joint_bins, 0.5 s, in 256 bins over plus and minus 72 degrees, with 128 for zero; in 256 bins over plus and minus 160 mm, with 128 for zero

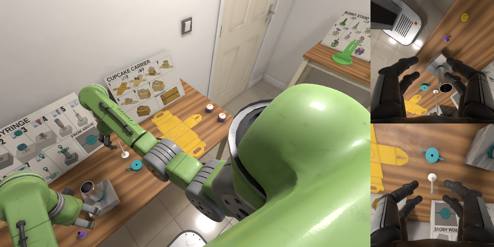R joints -9 21 39 51 56 -142 -35, 596 -114 171, 0 0 -100, -17 99 0, 49, tips 18 -35 147, 18 30 147, -18 30 147, -18 -30 147. L joints -15 -46 90 73 64 -153 -63, 389 117 208, 4 0 -100, 79 61 3, 56, tips 19 36 147, 18 -36 146, -18 -35 147, -18 35 147. Torso joints 839. Base. Camera 88 -50 819, 46 -42 -79, -67 -74 0

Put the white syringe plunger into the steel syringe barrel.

128 128 127 128 128 128 128 85 128 134 128 128 127 128 128 127 128 128 129 128 135 93 126 156 115 145 174 112 128 128 128 128 128 128 128 128 128 128 128 128 127 128 128 128
